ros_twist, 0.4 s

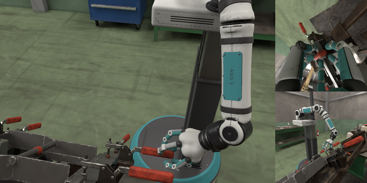R 40 546 903, 65 -10 -75, 45 85 28, 45, tips 0 -30 146, 31 -10 147, 18 25 147, -18 25 147, -30 -10 147. Camera 46 1046 1603, 15 -74 -66, -98 -20 0

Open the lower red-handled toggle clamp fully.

twist: {linear: {x: 0.002, y: -0.001, z: -0.002}, angular: {x: 0.00, y: 0.00, z: 0.00}}
gripper: {position: 0.014}
thumb: {thumb_x: 0.000, thumb_y: 0.034, thumb_z: 0.000}
index: {index_x: 0.013, index_y: -0.004, index_z: 0.000}
middle: {middle_x: -0.020, middle_y: -0.030, middle_z: 0.000}
ring: {ring_x: 0.007, ring_y: -0.013, ring_z: 0.001}
little: {little_x: 0.006, little_y: 0.000, little_z: -0.001}
